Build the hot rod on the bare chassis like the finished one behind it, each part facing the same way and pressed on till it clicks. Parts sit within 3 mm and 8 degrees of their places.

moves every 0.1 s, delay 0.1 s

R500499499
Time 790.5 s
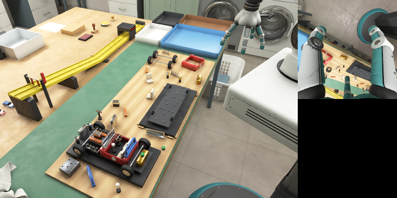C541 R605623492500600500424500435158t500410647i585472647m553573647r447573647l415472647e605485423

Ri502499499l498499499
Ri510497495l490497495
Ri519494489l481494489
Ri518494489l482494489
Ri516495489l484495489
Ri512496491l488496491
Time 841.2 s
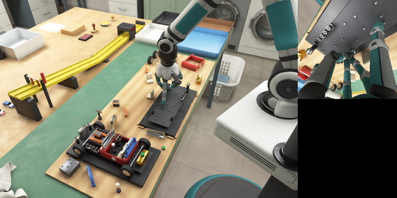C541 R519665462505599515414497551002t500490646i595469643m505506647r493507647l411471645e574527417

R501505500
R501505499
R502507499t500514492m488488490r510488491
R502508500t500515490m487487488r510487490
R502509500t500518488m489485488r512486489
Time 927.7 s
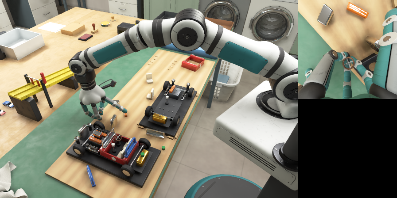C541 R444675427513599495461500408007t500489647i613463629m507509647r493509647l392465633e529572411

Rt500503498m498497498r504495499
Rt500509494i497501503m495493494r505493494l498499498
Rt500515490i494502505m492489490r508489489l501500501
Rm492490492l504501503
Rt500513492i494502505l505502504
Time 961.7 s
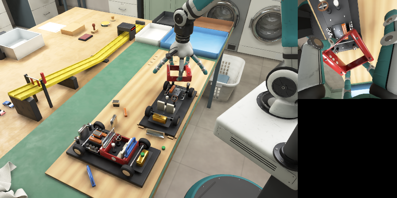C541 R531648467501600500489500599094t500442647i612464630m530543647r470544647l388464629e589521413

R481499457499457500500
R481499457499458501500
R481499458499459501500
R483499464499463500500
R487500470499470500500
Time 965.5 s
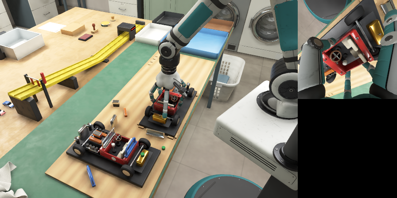C541 R518664438501600500411501545094t500442647i612464630m530543647r470544647l388464629e577524410

R501505500
R501505500
R501505500
R502504500
R501504500
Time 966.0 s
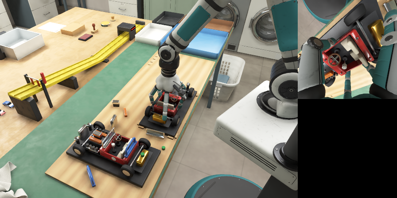C541 R518667438501600500411501545093t500441647i612464630m530543646r470544647l388464629e575525411

hold
hold
R502502500t500513499m495491499r505490499
R502501500t500501500m500500501r500500501
R502501500t500499500m500501500r500501500
hold
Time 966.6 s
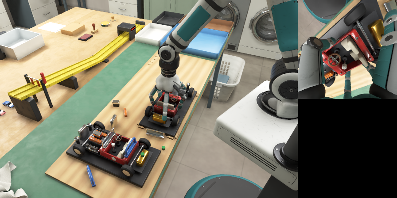C541 R518667438501600500411501545096t500440647i612464630m531544647r470545647l388464629e575525411

Rt500499500m501500500r499500500
Rm501500500r499500500
Rt500496500m504504500r496504500
Rt500494500m507508500r492507500
R501499500t500496500i501500500m507507500
Rt500499500m503503500r496503500l500500501
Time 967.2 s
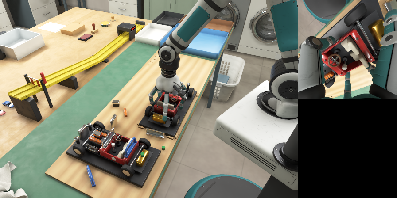C541 R518667438501600500411501545109t500434647i612464629m535550647r465550647l388464629e575525411

Rt500502500l499500500
Rt500503500r501499500
R501498500
R502492500
R502487500
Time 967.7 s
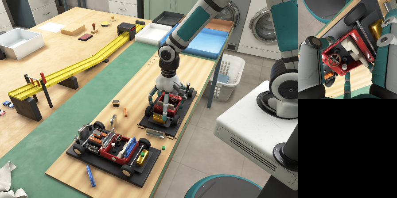C541 R518666439501600500411501545111t500437647i613464629m537552647r463551647l387463629e576525411

R502490500
hold
hold
R501492500m499499500r501499500
R501483500t500504500m497496500r503496500
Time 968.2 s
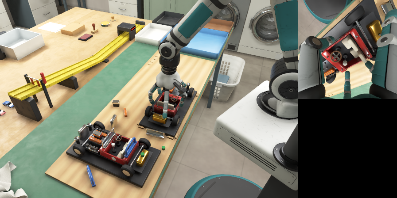C541 R518663439501600500411501545110t500437647i613464629m537551647r463551647l387463629e578524409

R500473499500502500500t500507500m496493500r505494500
R497469499500506500500t500510500m494492500r506492500
R488478499500521501500t500510500m494491500r506491500
R479492499499535501500t500511500m493491500r507490500
R474500499499542501500t500511500m493490500r507490500
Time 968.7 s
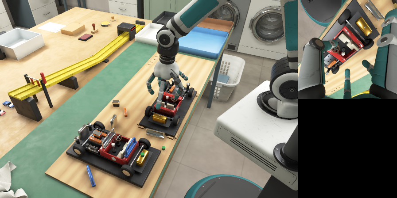C541 R513652438500600499428500569084t500450647i613464629m530541647r471540647l387463629e582522407

R474500499499543501500t500511500m493490500r507490500
R475499498499543502500t500511500m493490500r507490500
R475498498499543502500t500511500m493490500r507490500
R475498499499543501500t500511500m493490500r507490500
R474499499499542501500t500511500m495493500r504495500
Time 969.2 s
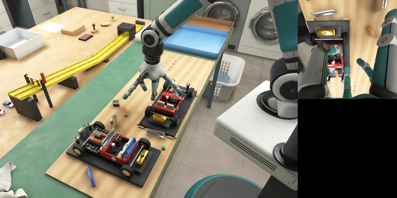C541 R499652437498600499492501600052t500466647i613464629m520528647r480527647l387463629e575525408

R475500498499542502500t500506499m496495499r504495499
R475500498499543502500t500502499m498498499r502498499
R475499498498543501500t500505497i499500501m496495497r505494497l502501502
R475499498497543501500t500501500i500499500m499499500r501499500l500499500
R475499499498543502500t500502499m499498499r501498499l500500501
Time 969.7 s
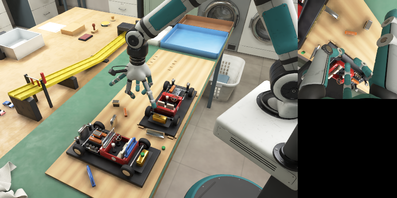C541 R483652436495600498572504569032t500476645i612464630m514520645r486519645l388464630e565530410

R475502499498542502500t500508497i498501502m496494497r504494497l504501504
R479513498498535501500t500515492i495502505m491488493r508488493l506502505
R485524498498527501500i492503507l508503507
R492529499499517501500t500492505i502499498m504505504r496506504l496499496
R498527500500507501500l495498495
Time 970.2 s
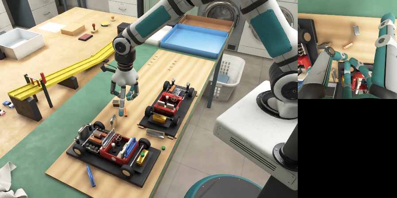C541 R473661436493600499598507518011t500487640i607465635m508511641r492511641l395466636e555537412

R500518500l494498495
R501509500500500501500i503499497m503504502l497499497
Rt500499500
Rl496499496
hold
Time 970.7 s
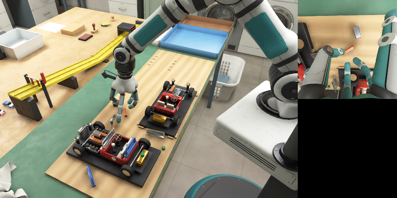C541 R472667436493600499598507516033t500475647i613463629m515520647r486520647l390464632e552540412

hold
hold
R501506501t500503500m498497500r502497500
R501512501500499500500t500505500m497496500r503495500
R501516501m497496500
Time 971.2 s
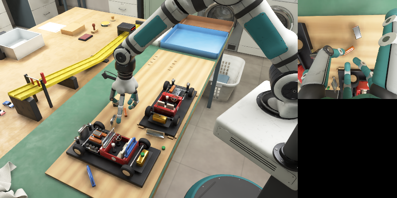C541 R472669436493600499598507517031t500477647i613463629m514519647r486519647l388464629e552540413

R501517500t500505500m497496500r503495500
R501515500t500505500m497496500r503495500
R502512500t500505500m497496500r504495500
R502507500t500505500m496495500r504495500
R502504500t500505500m496495499r504495499
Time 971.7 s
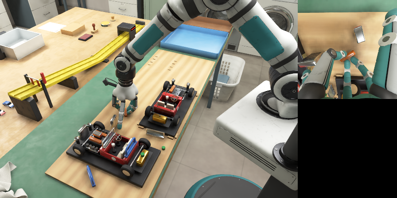C541 R472677436493600499598507517014t500485647i613463629m509512647r492512647l388464629e548545414

Rt500500499m496495499
Rt500503498m498497498r502497498
Rt500510494i496501503m495494495r505493495l503501503
Rt500516491i494502505m493490492r508489492l506502505
R501500500t500517490i494502505m492489492r509488491
Ri494502505l506502505
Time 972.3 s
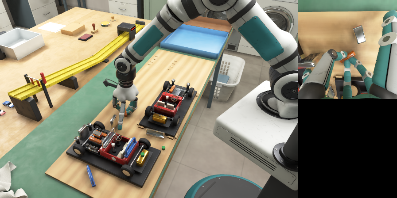C541 R472678436493600499598507517009t500486646i610464632m507510646r493510647l390464632e547545414

Ri503499497r508488492l497499497
Ri503499497r506490494l497499497
Rl497499497
Ri503499497l497499497
Rl497499497
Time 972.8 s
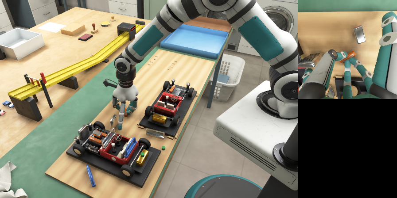C541 R472678436493600499598507517008t500487646i609464632m507510646r494510647l391465632e547545414

hold
Rr505492495
hold
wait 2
R501493500
R501486500
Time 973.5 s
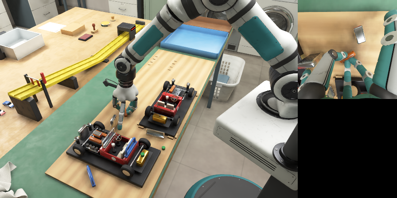C541 R472678436493600499598507517008t500487646i611464630m506510646r493510647l388464629e548545414

R502476500
R504468501500501500500
R510461503500503500500
R519458505500505500500
R533462509500509500500
